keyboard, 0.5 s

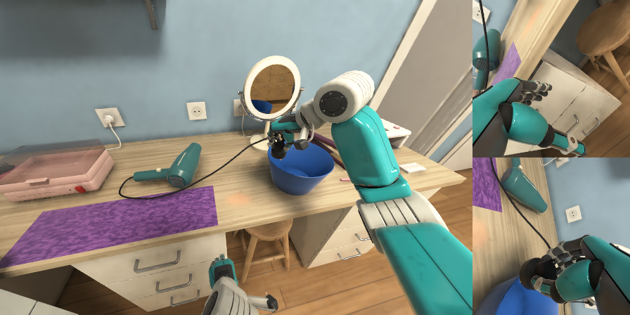R 98 202 309, 6 98 19, -72 -9 69, 17, tips 9 16 82, 14 42 82, 3 45 83, -8 41 81, -18 39 72. L -17 426 112, 0 100 0, 21 0 -98, 63, tips 10 8 81, 14 -69 82, 3 -70 83, -8 -70 80, -19 -69 68. Head -12 37. Camera 408, 0 60 80, 100 0 0

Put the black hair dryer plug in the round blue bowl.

R> d53 f7 w38 i2 q17 l8 x15 thumb 1 5 -2 index 0 -3 -1 middle 0 -2 0
